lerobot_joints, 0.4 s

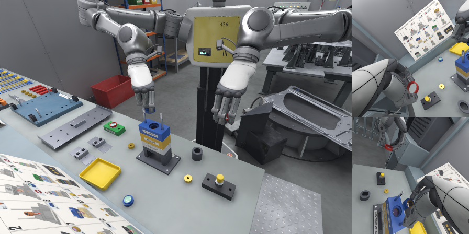R joints 90 69 -92 125 61 -47 57, 622 -162 260, 0 0 -100, 84 54 1, 16, tips 16 28 122, 18 72 124, 7 48 71, -11 46 63. L joints 85 57 -78 120 58 -69 74, 652 85 293, 0 0 -100, -97 25 0, 29, tips 15 -28 134, 25 -73 135, 7 -74 135, -12 -68 131. Torso joints 824. Base. Camera 1070 83 570, -78 -26 -57, -30 95 -4
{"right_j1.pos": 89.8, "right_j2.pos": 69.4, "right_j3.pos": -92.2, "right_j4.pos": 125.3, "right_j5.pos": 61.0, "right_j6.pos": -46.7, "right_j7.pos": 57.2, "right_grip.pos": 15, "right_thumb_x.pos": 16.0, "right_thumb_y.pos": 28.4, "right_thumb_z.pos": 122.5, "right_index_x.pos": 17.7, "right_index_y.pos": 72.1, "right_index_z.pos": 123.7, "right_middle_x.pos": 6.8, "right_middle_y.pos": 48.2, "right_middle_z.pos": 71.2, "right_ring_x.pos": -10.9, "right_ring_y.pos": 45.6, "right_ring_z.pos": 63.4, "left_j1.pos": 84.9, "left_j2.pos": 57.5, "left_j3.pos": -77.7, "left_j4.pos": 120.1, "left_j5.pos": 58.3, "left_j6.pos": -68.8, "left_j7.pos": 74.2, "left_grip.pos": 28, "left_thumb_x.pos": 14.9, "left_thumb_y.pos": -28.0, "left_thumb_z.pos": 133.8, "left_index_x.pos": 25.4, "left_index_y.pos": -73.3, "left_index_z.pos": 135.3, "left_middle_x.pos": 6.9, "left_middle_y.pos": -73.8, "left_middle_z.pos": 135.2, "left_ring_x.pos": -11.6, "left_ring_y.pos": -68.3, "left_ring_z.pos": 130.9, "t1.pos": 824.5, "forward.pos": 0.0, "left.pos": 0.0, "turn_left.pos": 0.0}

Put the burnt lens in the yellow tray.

{"right_j1.pos": 92.1, "right_j2.pos": 72.6, "right_j3.pos": -92.7, "right_j4.pos": 115.5, "right_j5.pos": 78.2, "right_j6.pos": -41.0, "right_j7.pos": 34.6, "right_grip.pos": 0, "right_thumb_x.pos": 16.1, "right_thumb_y.pos": 33.1, "right_thumb_z.pos": 121.2, "right_index_x.pos": 18.9, "right_index_y.pos": 67.1, "right_index_z.pos": 122.3, "right_middle_x.pos": 6.8, "right_middle_y.pos": 48.1, "right_middle_z.pos": 71.3, "right_ring_x.pos": -10.9, "right_ring_y.pos": 45.6, "right_ring_z.pos": 63.5, "left_j1.pos": 84.8, "left_j2.pos": 57.4, "left_j3.pos": -77.7, "left_j4.pos": 120.1, "left_j5.pos": 58.3, "left_j6.pos": -68.7, "left_j7.pos": 74.2, "left_grip.pos": 14, "left_thumb_x.pos": 13.9, "left_thumb_y.pos": -41.0, "left_thumb_z.pos": 130.8, "left_index_x.pos": 24.1, "left_index_y.pos": -63.6, "left_index_z.pos": 132.7, "left_middle_x.pos": 6.9, "left_middle_y.pos": -71.1, "left_middle_z.pos": 134.3, "left_ring_x.pos": -11.6, "left_ring_y.pos": -68.3, "left_ring_z.pos": 130.9, "t1.pos": 824.6, "forward.pos": -0.1, "left.pos": 0.2, "turn_left.pos": 0.0}
